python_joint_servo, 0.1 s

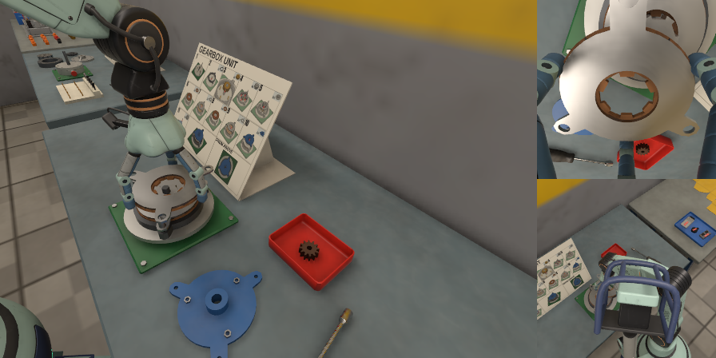R joints -26 -3 120 -6 54 8, 312 146 132, 0 -1 -100, 94 35 0, 124, tips 0 -71 148, 61 35 148, -59 34 148. Torso joints 198. Base. Camera 350 -281 465, 28 73 -62, 94 -33 3
arm.servo_j([-0.446, -0.054, 2.100, -0.107, 0.935, 0.146])
arm.gripper.move(0.124)
arm.move_thumb(0.000, -0.071, 0.148)
arm.move_index(0.061, 0.035, 0.148)
arm.move_middle(-0.059, 0.034, 0.148)
torso.move(0.198)
base.move(0.000, 0.000, 0.000)

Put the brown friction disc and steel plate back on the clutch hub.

arm.servo_j([-0.559, -0.004, 2.077, -0.121, 0.922, 0.277])
arm.gripper.move(0.109)
arm.move_thumb(0.000, -0.053, 0.150)
arm.move_index(0.038, 0.019, 0.150)
arm.move_middle(-0.036, 0.020, 0.150)
